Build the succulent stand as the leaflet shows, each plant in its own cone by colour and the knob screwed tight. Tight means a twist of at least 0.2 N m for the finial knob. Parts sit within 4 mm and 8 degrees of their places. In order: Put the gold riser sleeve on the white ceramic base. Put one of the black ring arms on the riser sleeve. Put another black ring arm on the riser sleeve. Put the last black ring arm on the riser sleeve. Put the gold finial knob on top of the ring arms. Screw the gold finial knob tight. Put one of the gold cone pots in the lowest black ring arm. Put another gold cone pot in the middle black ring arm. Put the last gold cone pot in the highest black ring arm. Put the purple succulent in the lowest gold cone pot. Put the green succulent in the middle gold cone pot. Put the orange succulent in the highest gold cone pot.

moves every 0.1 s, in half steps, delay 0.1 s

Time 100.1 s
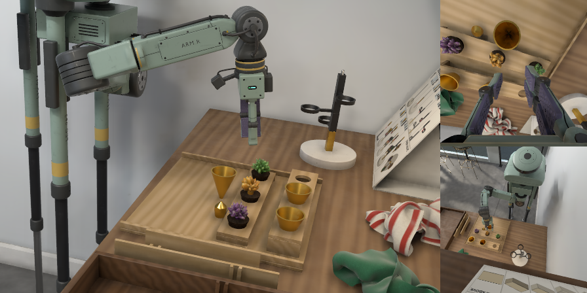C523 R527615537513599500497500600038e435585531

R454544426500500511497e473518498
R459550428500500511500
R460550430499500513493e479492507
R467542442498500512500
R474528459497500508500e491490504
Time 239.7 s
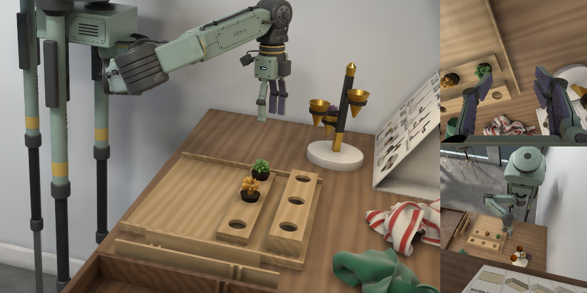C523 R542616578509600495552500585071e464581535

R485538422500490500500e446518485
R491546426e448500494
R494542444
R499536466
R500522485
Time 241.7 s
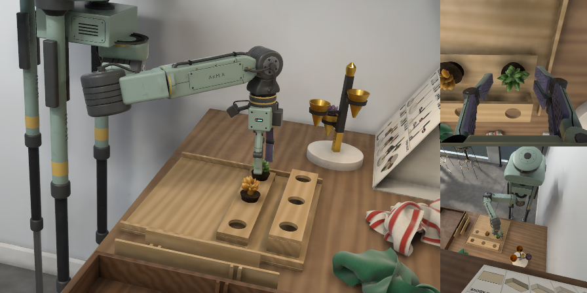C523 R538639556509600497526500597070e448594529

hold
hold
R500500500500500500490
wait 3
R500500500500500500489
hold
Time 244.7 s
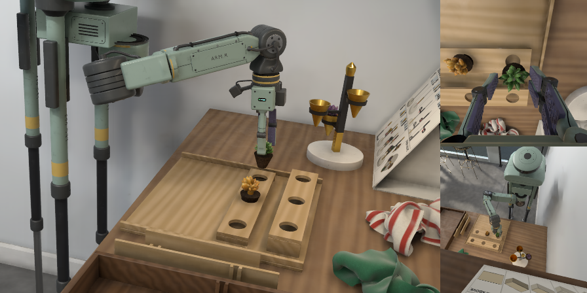C523 R538625557509600498525500597053e449588530

R517434532500490500500e530460516
R522438538500490500500
R527440545500488500500
R528446547500488500500
R533450549500490500500
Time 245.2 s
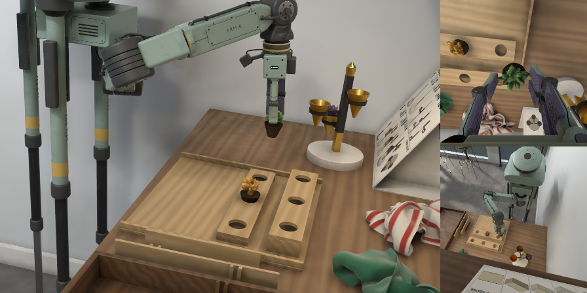C523 R544608567509600498516500599053e458579534

R538456549500490500500e550466527
R541462552499488498500
R542466559499488498500
R542472560500490500500
R544476560500490500500e554480536
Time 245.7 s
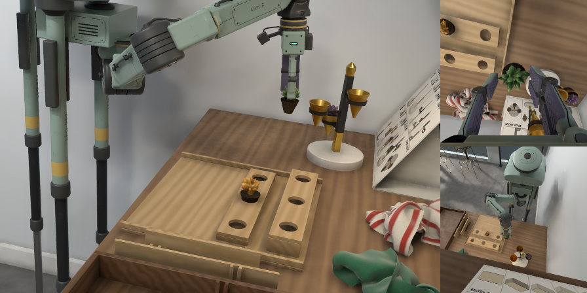C523 R554597581510600499505500600053e473571542

R547480561499490498500
R547482561499490498500
R551490561502488499500
R555496559502488499500e555492544
R556502557499492498500
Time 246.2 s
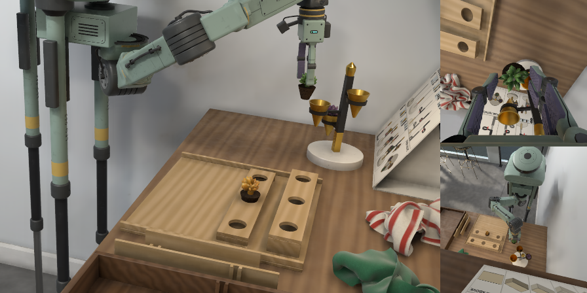C523 R567593598509600501495500600053e489567553

R552504552499494498500
R543510541
R532512526
R516506513
hold
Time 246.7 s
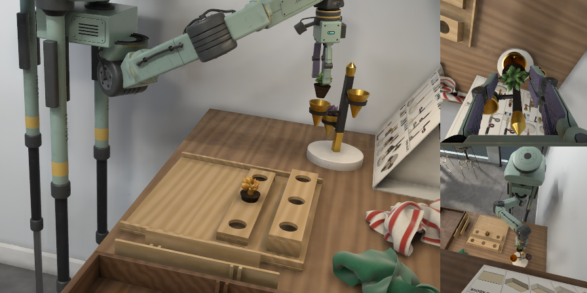C523 R579595608509600501492500600053e501567563

R500500500
hold
hold
hold
R500506500
R500514500
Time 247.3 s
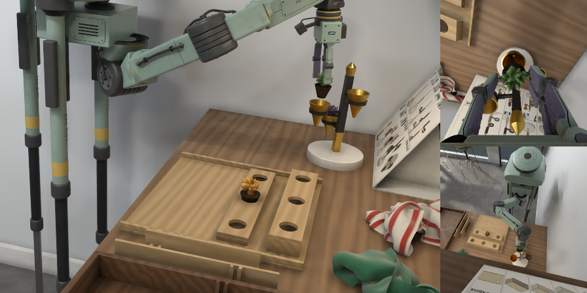C523 R579595609510600501492500600053e502568564

R500522500
R498526501e495506489
R498528501
R499528498
R499530498
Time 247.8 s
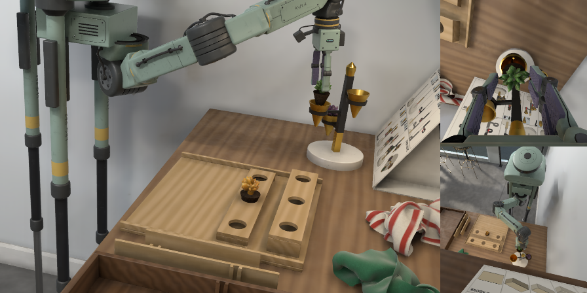C523 R579601609510600501492500600053e501570562

R499530498
R500524500
R501518502
hold
hold
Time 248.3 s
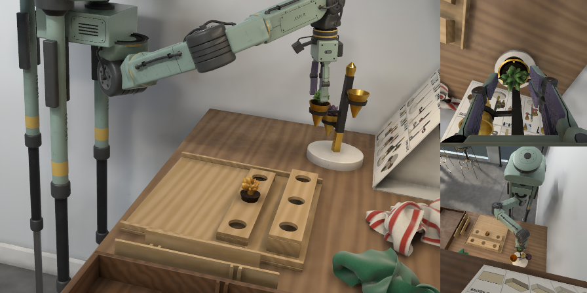C523 R579608609510600501492500600053e501573559

hold
R499502498
R499506498
R499508498
R499506498
R500506500
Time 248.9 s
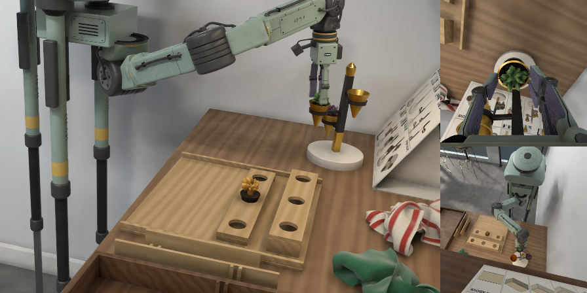C523 R579609608510600501492500600053e501574559

R498506501
hold
hold
hold
R500502500
R499500498500500500516
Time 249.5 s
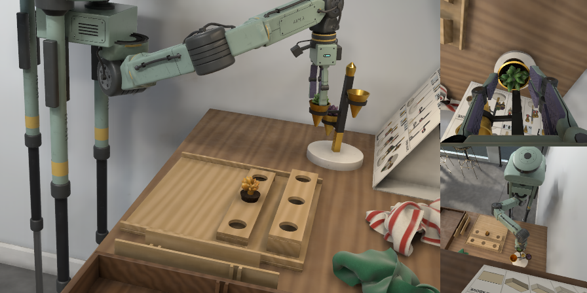C523 R579610608510599501492500600053e501574558

Re496494502
hold
hold
hold
hold
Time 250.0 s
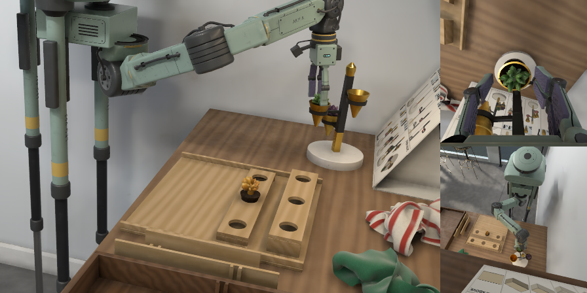C523 R578610608510599501492500600069e501574558

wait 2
R496482502
R490462498
R475448482
R458450461e461476479
R450462443500510500500
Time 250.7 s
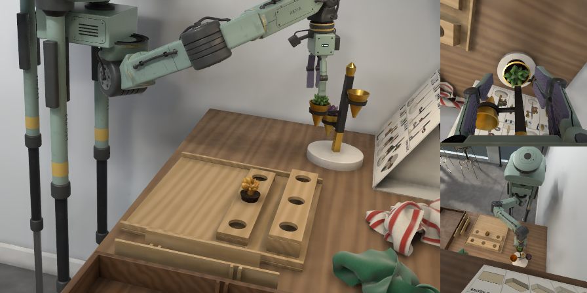C523 R575602606511599501492500600069e499571558

R447478429501520502500
R450496426501526502500e437496457
R449508424501528502500
R452512425498528501500
R457518423499530503500e436506466
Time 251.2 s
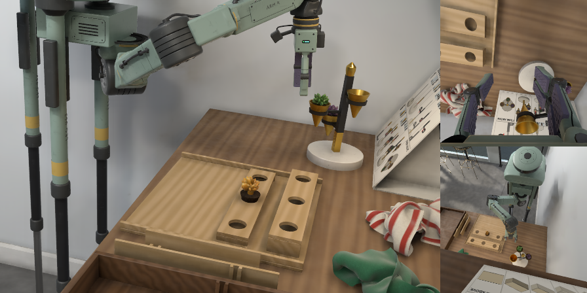C523 R561599587511599499512500599069e482569547

R461522421501530502500
R459524417501528502500
R460526419500528500500e437514474
R459528422498530501500
R461530421498530501500
